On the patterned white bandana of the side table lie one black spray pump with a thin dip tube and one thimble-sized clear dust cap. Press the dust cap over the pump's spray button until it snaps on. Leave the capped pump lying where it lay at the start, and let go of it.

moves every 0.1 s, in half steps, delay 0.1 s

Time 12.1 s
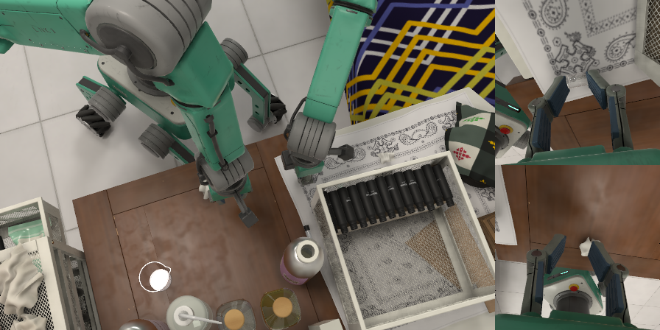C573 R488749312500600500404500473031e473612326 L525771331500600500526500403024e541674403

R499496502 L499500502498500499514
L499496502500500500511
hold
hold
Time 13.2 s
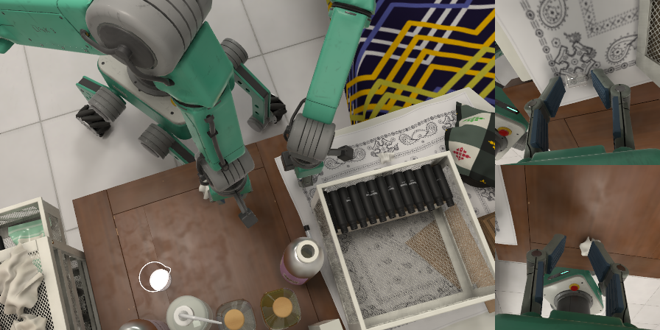C573 R488749312500600500404500474031e473612326 L525772331500600500526500403036e541675403

hold
hold
hold
L499478502
L499462502
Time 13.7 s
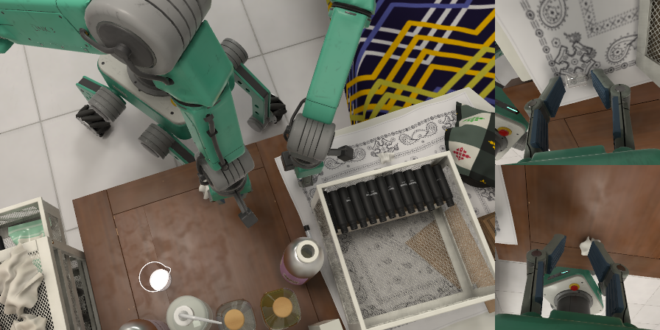C573 R488749312500600500404500474031e473612327 L525771331500600500526500403036e541674403

Re499502491 L501470503
Re495502484
Re492502480
hold
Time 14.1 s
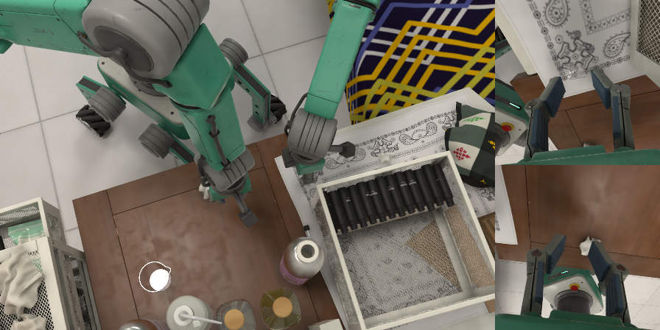C573 R488749312500600500404500474031e472612325 L526767331500600500526500403036e543671404

Re493502483
Re490502478
Re492504479 L499496502
Re492504480
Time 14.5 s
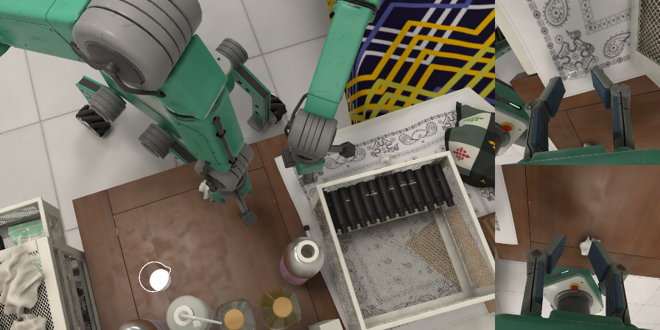C573 R488749312500600500404500474031e470612320 L525767331500600500526500403036e543672404

Re492504480
Re490504478
Re489504475
Re489506475
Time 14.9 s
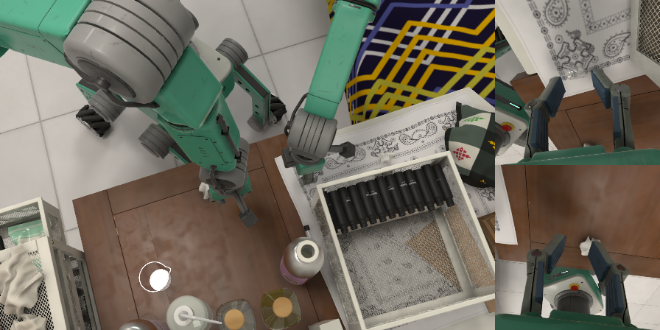C573 R488749312500600500404500474031e468612318 L526767331500600500526500403036e543671404

R499496504e488506473
Re483508467
Re480510464
R501498503e479512461 L503496503498500499500
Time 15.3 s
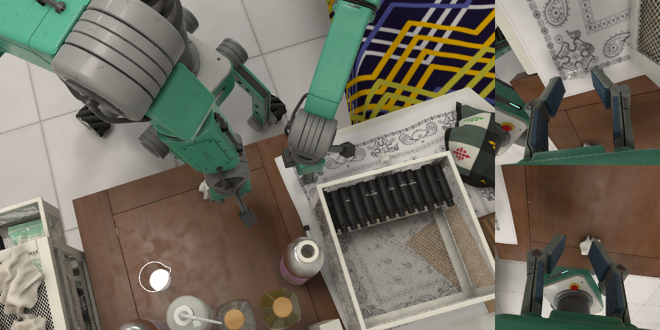C573 R488749312500600500404500474031e466612313 L525767331500600500526500403036e543671404

R513500506e490516472 L530482506492500497500
R529506516e506522487 L562470510484502497500
R552514528e521536501 L585476515478502495500e560484555
R574522537e531548508 L593490518475502494500
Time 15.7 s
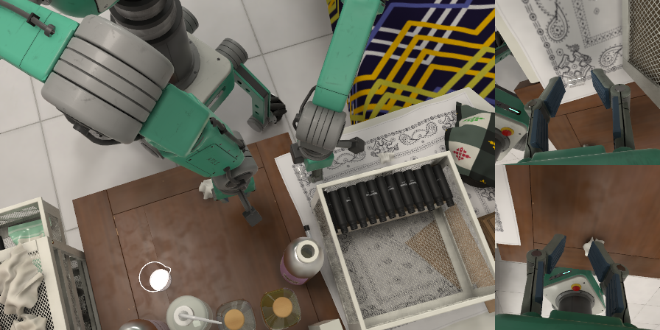C573 R493750314500600500403500474031e466617309 L535763332502600492525492404036e551667411

R583526542e535556509 L596498517475502494500
R585524543e536558512 L596498515475504494500
R583526542e535560516 L580500512478504495500
R579530541e535566520 L562504504484502497500
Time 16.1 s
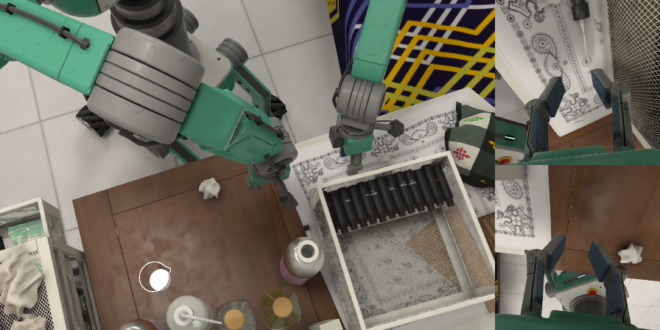C573 R509755321499600500403499474031e472625311 L553763335506597475522475406036e559667421

R564534536501498498500e529566516 L535510495491500497500
R548534528e520560509 L515510488
R530526518e516550508 L501506490
R518518510e509532505 L499500497500500500500
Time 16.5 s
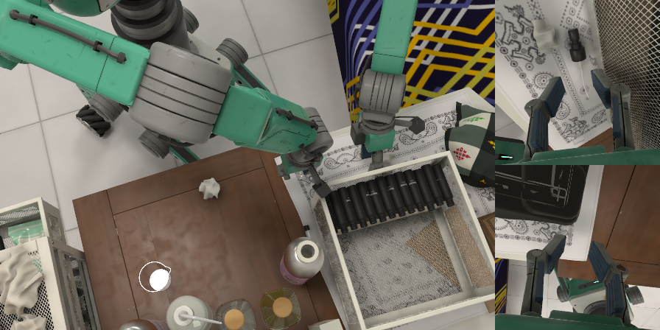C573 R523763329499600500404499473031e478638315 L562766334507594468521467408036e561670424

R507508504e503520499
R501500503
hold
hold
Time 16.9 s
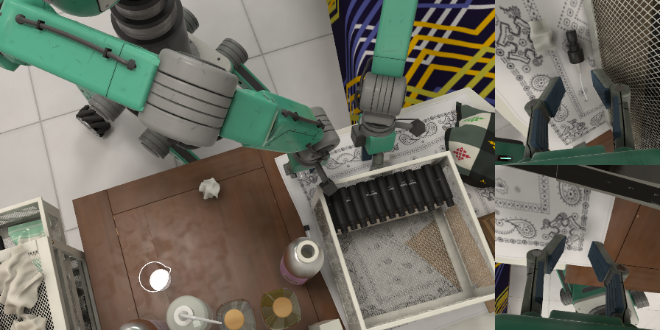C573 R526766331500600500404500473031e479642316 L562766334507594468521467408036e561670424

R498506499 L497504495500500500479
R499516497498500499500 L499512491
R499522497 L499518489
R498522499 L499520489501500498500
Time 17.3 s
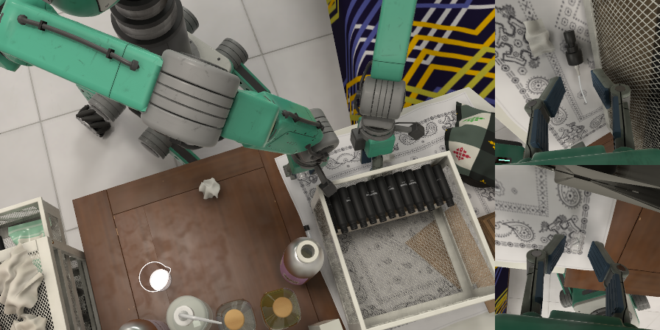C573 R526769330500600500404500473031e480643316 L563768332507595468521467408036e560672423

R498520499 L501518492
R498516499 L500512494
R498508499 L501506498
R497504501500502500500 L500504500
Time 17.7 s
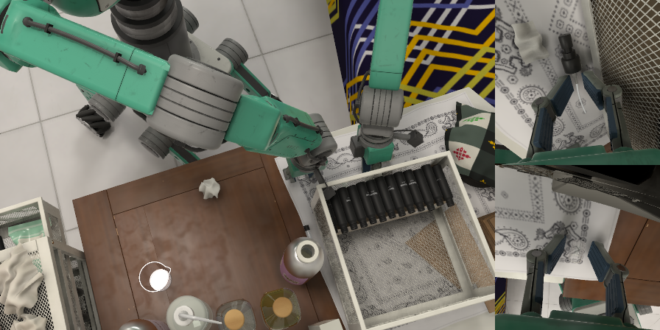C573 R526773330500600500404500473031e481648317 L563773330507595469521468408015e557676420

hold
hold
R498496499500500500490 L499496502500500500486
R498496499500500500479
hold
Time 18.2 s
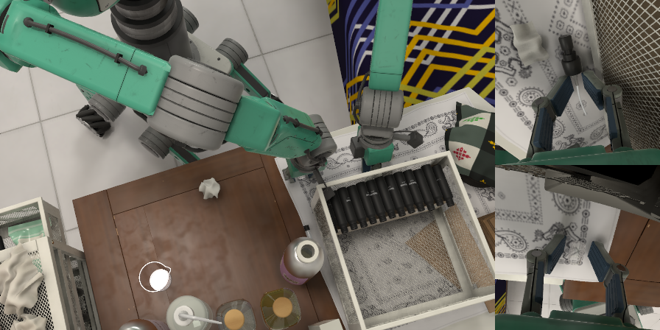C573 R526774330500600500403500474031e481648317 L563773330507595469521468408015e556677420

R499498502
hold
hold
hold
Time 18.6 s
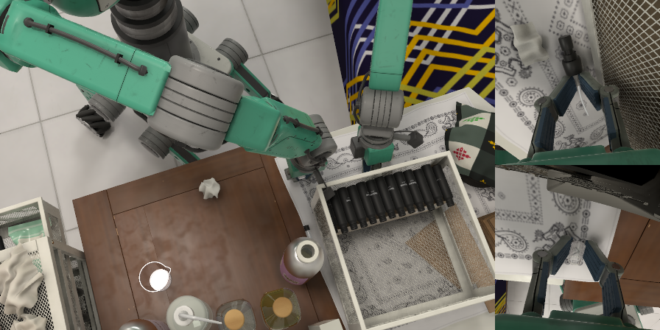C573 R526774330500600500403500474016e481649317 L563773330507595469521468408006e556677420

hold
R492482497 L496478511
R485468493501498498500 L491460520498504499500
R482460490503496492500 L472454529495522503500
R481460487505494485500 L447460533490542505500
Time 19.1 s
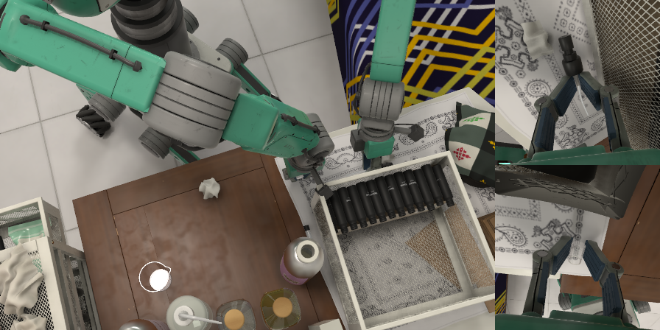C573 R524770329501600500404501473016e480645316 L562768333506594467518466408006e559673422

R487470489509492478500 L436472529485556508500
R492482493511490474500 L431482526485562508500
R494488492511488472500 L431488524485564508500
R494486492512488470500 L431490524484564510500
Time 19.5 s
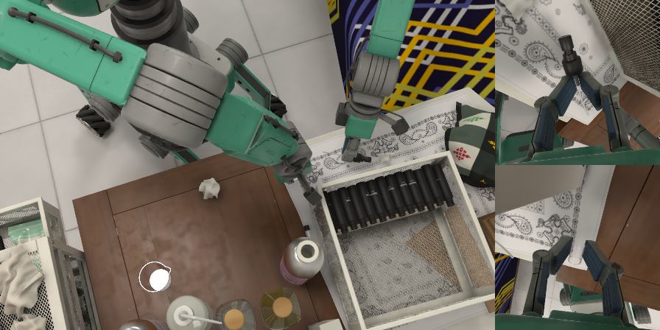C573 R522765326518598507407519467016e476635313 L548763339486590459481457412006e566670433

R492488493513490473500 L429490525484564510500
R492488493513490473500e496496494 L429490525485564508500
R492488493512488470500e499500497 L429488523483564507500
R493486496512488470500e491506482 L432488522483562507500
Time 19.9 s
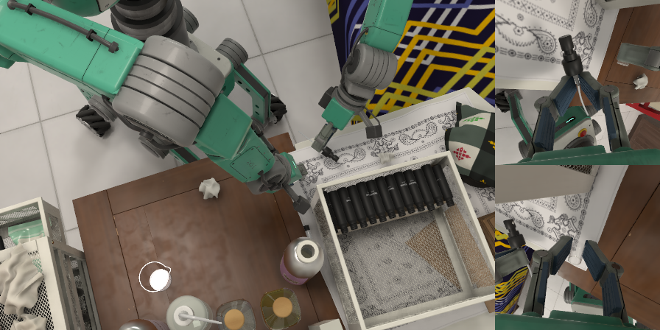C573 R521762324537591519417542463016e475632313 L533761344462584461446446436006e568677440

R497486497511490472500e485518468 L435492512487550506500
R500488500511490474500e484520465 L439494499492534506500
R509492511508494482500e495518484 L451494490
R518494521 L466498487500504500500
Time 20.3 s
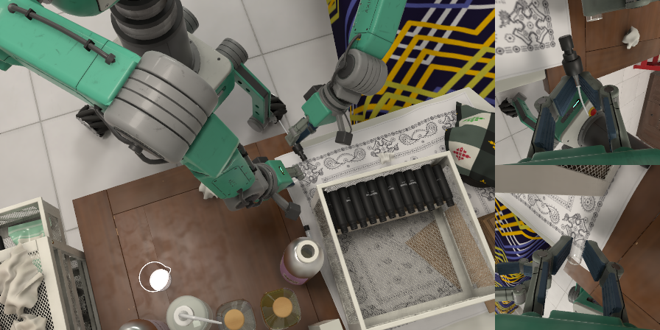C573 R521760324553580529430560461016e473633309 L520760346446579469432438461006e565684440

R517496520501498498500 L484498492
R508498513
R504498508 L497496501498500499500
hold
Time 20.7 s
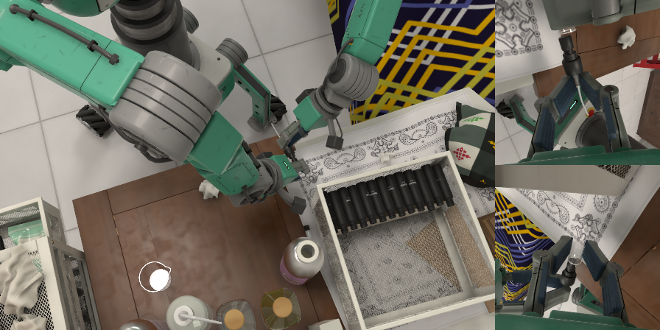C573 R524760327554579531432562461016e474635310 L517760344446579470432438461006e564685437

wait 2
R499498504
hold
R499498504
R496496505
